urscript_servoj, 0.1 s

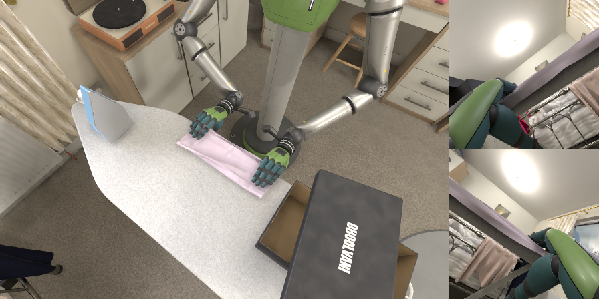R joints 40 25 -96 86 -59 -86 116, 569 -87 837, 88 -10 -47, 46 -5 88, 96, tips 15 -12 123, 21 106 124, 4 107 126, -13 107 122, -27 101 104. L joints 12 26 -41 83 -103 -37 132, 616 161 840, 89 -10 -44, -44 4 -90, 96, tips 15 12 123, 21 -102 125, 4 -106 125, -13 -106 121, -28 -103 103. Camera 900 217 1588, -39 -25 -89, -51 86 -2
servoj([0.7066, 0.4387, -1.6730, 1.5053, -1.0350, -1.5022, 2.0310]) # right
rq_move(0) # right
set_thumb([0.015, -0.012, 0.123]) # right
set_index([0.021, 0.106, 0.124]) # right
set_middle([0.004, 0.107, 0.126]) # right
set_ring([-0.013, 0.107, 0.122]) # right
set_little([-0.027, 0.101, 0.104]) # right
servoj([0.2026, 0.4486, -0.7226, 1.4409, -1.8001, -0.6492, 2.3093]) # left
rq_move(0) # left
set_thumb([0.015, 0.012, 0.123]) # left
set_index([0.021, -0.102, 0.125]) # left
set_middle([0.004, -0.106, 0.125]) # left
set_ring([-0.013, -0.106, 0.121]) # left
set_little([-0.028, -0.103, 0.103]) # left

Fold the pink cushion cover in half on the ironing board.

servoj([0.7187, 0.4579, -1.6704, 1.5594, -1.0227, -1.5119, 1.9974]) # right
set_index([0.022, 0.110, 0.122]) # right
set_middle([0.004, 0.106, 0.125]) # right
set_little([-0.028, 0.104, 0.102]) # right
servoj([0.1779, 0.4566, -0.6878, 1.5040, -1.7461, -0.6100, 2.2336]) # left
set_thumb([0.015, 0.013, 0.123]) # left
set_index([0.020, -0.091, 0.127]) # left
set_little([-0.028, -0.104, 0.103]) # left
